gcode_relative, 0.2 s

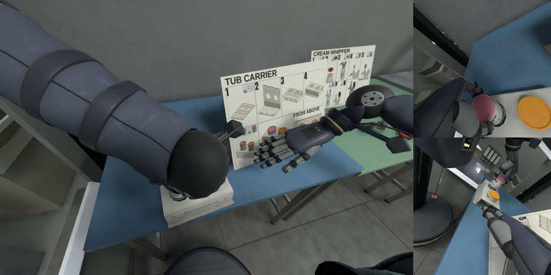R 357 -279 72, 0 2 -100, -5 100 2, 30, tips 55 104 74, 27 144 97, 4 153 102, -18 145 98, -40 123 85. L 314 51 108, 0 0 -100, -76 -65 0, 47, tips 15 -15 124, 24 -78 126, 6 -77 125, -10 -42 56, -22 -42 51. Base. Camera 131 -8 438, 70 -6 -71, -9 -100 0

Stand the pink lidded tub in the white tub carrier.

T1 G91 G1 X0.0 Y0.0 Z0.0 A0.0 B0.0 C0.0 S29.5
T2 G91 G1 X-1.0 Y0.0 Z-8.8 A0.0 B0.0 C0.0 S33.0
T2 M100 (little) -0.4 0.0 -1.0
